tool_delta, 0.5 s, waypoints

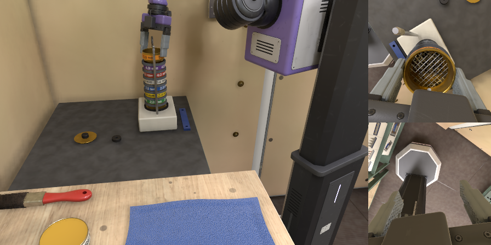R 312 213 1107, 0 100 0, 66 0 75, 94. L -110 284 1014, -13 97 -20, -84 0 54, 77. Base. Camera 1339, 0 49 87, 100 1 0

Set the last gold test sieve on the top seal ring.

R500500500 L497498511500500500489 B500500500
